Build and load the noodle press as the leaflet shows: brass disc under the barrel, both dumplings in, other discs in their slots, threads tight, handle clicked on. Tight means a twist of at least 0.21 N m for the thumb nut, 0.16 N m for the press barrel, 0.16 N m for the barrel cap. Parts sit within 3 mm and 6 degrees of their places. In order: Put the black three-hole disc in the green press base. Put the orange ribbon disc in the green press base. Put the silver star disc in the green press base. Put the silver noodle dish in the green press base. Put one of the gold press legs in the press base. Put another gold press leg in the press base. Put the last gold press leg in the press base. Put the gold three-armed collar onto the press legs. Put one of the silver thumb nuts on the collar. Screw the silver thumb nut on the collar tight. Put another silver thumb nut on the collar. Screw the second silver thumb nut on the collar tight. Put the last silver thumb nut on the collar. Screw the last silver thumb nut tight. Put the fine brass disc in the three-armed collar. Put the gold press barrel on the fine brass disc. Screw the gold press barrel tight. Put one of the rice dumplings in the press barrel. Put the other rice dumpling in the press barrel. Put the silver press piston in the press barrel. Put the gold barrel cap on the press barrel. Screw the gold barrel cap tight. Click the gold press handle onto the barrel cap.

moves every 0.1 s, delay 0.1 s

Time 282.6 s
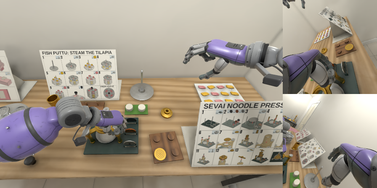C548 R549563335461587532434450556060t515510624i524585625m507585625r490540566e618563250 L477623306499600500406499467019t516470623i524435625m506436625r490459558e397570255 E500548

L501500499499537500500
L501500499500537500500t500467485r500499499
L500500499500537500500
L500500498499537500500
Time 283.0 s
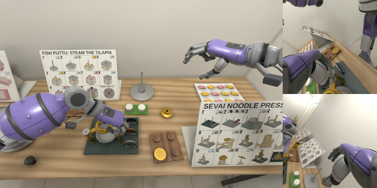C548 R549563335461587532434450556060t515510624i524585625m507585625r490540566e618563249 L477623307499600500401499512019t519470624i523435625m506437624r490458556e401570262 E500548

L500500498499537500500t497467485i498518493m500513493
L500500498500531500500
L500500498500522501500t494468486m500513494
L499500498500515501500
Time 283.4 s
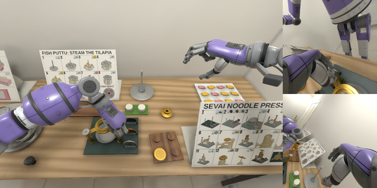C548 R549563335461587532434450556060t515510624i524585625m507585625r490540566e618563249 L478623307500600500420500560018t522469623i524436625m505438624r490457556e410570273 E500548

L500500499500496500500t491468485i497517494m500512495
hold
hold
Lt491468486m501513494
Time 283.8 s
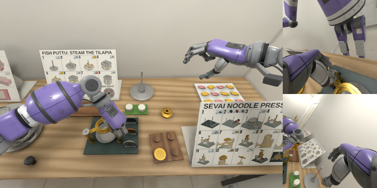C548 R549562335461587532434450556060t515510624i524585625m507585625r490540566e618563250 L478623307500600500419500559018t520469623i523436625m505438624r490457556e409570272 E500548

L501500500500501500500
Lt496479492i499511496m501509496
Lt498495498i500503499m500502499
Lt500501500i500499500m499499500
